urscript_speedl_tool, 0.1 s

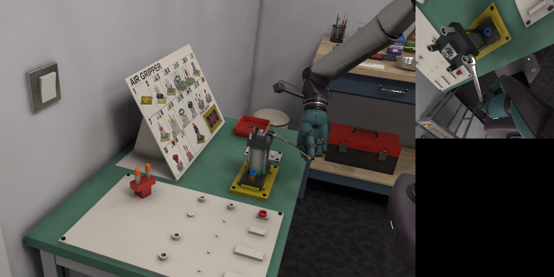R 283 464 844, -5 14 -99, -7 99 14, 0, tips 16 41 124, 17 54 125, 6 45 63, -10 42 56, -22 42 51. Base. Camera 588, 3 46 89, 100 -6 0

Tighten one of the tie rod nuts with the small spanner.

speedl(in_tool([-0.023, -0.074, -0.006, 0.07, -0.11, 0.18]), a=5)
rq_move(255)
set_thumb([0.000, 0.000, 0.000])
set_index([0.000, 0.000, 0.000])
set_middle([0.000, 0.000, 0.000])
set_ring([0.000, 0.000, 0.000])
set_little([0.000, 0.000, 0.000])
set_base([0.000, 0.000, 0.00])
